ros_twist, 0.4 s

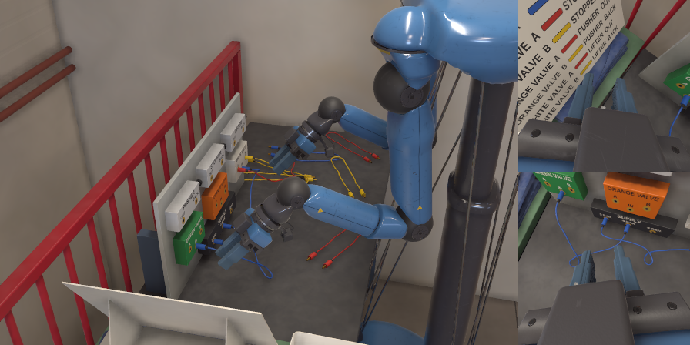R 413 -14 279, 62 37 -69, 49 -87 -2, 28. L 429 399 273, 65 35 -67, 47 -88 0, 28. Base. Camera 32 1381 1157, 25 -81 -53, -96 -28 -3

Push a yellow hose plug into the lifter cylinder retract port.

right_twist: {linear: {x: 0.111, y: -0.231, z: -0.014}, angular: {x: -0.01, y: 0.40, z: -0.61}}
right_gripper: {position: 0.028}
left_twist: {linear: {x: 0.000, y: 0.000, z: 0.000}, angular: {x: 0.00, y: 0.00, z: 0.00}}
left_gripper: {position: 0.028}
cmd_vel: {linear: {x: 0.000, y: 0.000}, angular: {z: 0.000}}
